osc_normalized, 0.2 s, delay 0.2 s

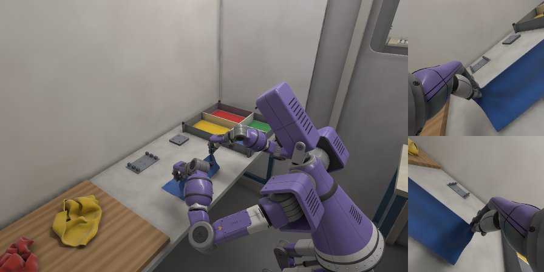R 616 -110 926, 28 4 -96, 95 15 28, 0, tips 14 45 125, 24 55 127, 4 52 126, -13 47 122. L 612 162 926, 27 -4 -96, -95 15 -28, 0, tips 15 -41 126, 20 -52 126, 4 -51 127, -13 -47 122. Base. Camera -76 853 1760, 52 -67 -52, -80 -60 -2

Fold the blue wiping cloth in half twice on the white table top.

[0.141, 0.002, -0.125, -0.015, 0.130, -0.003, 1.00, 0.000, 0.000, 0.000, 0.000, 0.000, 0.000, 0.000, 0.000, 0.000, 0.000, 0.000, 0.000, 0.137, -0.003, -0.131, 0.026, 0.132, 0.011, 0.99, 0.000, 0.000, 0.000, 0.000, 0.000, 0.000, 0.000, 0.000, 0.000, 0.000, 0.000, 0.000, 0.000, 0.000, 0.000]
